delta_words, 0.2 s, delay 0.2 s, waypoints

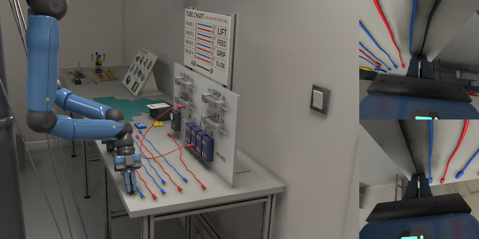R -161 716 1372, 19 82 -54, 94 0 33, 11. L -298 716 1763, -19 82 54, -94 0 -33, 10. Base. Camera 734, 1 31 95, 100 -2 0

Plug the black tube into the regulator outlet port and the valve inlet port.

R up 30 tipaway 0 close 10 L up 30 tipaway 0 close 10 B500500500
